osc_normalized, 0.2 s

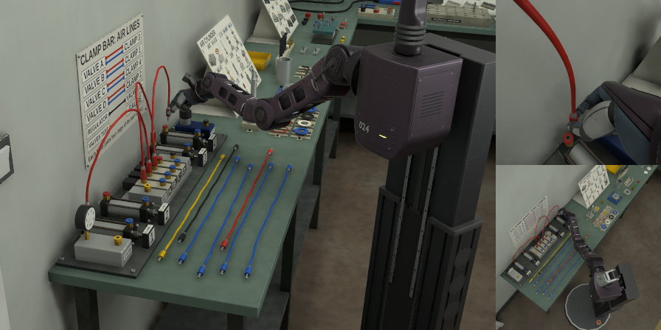R 232 -794 117, 66 -23 -72, -36 -93 -3, 1, tips 13 31 104, 13 51 105, 5 38 52, -8 35 47, -17 32 46. Base. Camera 1131 990 924, -50 -74 -45, -84 55 3

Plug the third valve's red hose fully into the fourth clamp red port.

[0.059, 0.019, -0.041, -0.037, 0.082, 0.000, 1.00, 0.000, 0.000, 0.000, 0.000, 0.000, 0.000, 0.000, 0.000, 0.000, 0.000, 0.000, 0.000, 0.000, 0.000, 0.000, 0.000, 0.000, 0.000]
